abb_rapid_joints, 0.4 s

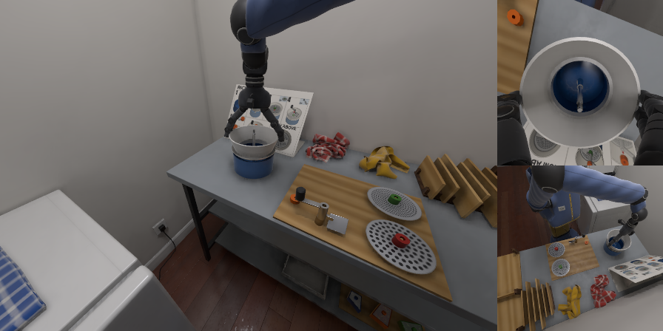R joints 136 2 -118 91 -62 46 89, 715 155 151, 0 0 -100, 0 100 0, 152, tips 0 -105 168, 15 104 169, -15 104 169. Torso joints 455. Base. Head 15 35. Camera 141 21 428, 79 21 -58, 26 -97 0
MoveAbsJ [136.3,1.5,-118.2,91.3,-62.5,45.7,89.3], vmax, fine, tool0;
g_MoveTo 152.3;
Set_thumb [0.0,-105.4,167.5];
Set_index [15.2,104.2,169.0];
Set_middle [-15.2,103.9,169.2];
Set_torso [455.2];
Set_base [0.0,0.0,0.0];
Set_head [15.0,35.1];

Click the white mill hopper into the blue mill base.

MoveAbsJ [135.8,1.7,-118.1,91.8,-62.3,44.9,89.7], vmax, fine, tool0;
Set_thumb [0.0,-85.9,176.3];
Set_index [15.2,89.0,175.8];
Set_middle [-15.2,88.6,176.0];
Set_base [-0.1,0.1,0.0];
